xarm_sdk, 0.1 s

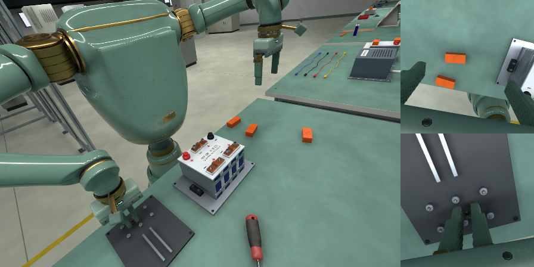R 290 -310 39, 1 0 -100, -9 -100 0, 12. L 412 259 284, 0 0 -100, 0 -100 0, 110. Base. Camera 680 -335 504, -61 55 -57, 73 66 -15
right.set_servo_cartesian([290.2, -309.6, 39.2, -179.9, -0.3, -5.1])
right.set_gripper_position(95)
left.set_servo_cartesian([412.2, 258.6, 283.7, -180.0, 0.0, 0.0])
left.set_gripper_position(850)
base.move(0.0, 0.0, 0.0)

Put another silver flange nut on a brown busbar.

right.set_servo_cartesian([290.8, -308.2, 51.3, -179.9, -0.3, -5.1])
right.set_gripper_position(73)
left.set_servo_cartesian([412.0, 254.5, 283.3, -181.1, 1.9, 1.7])
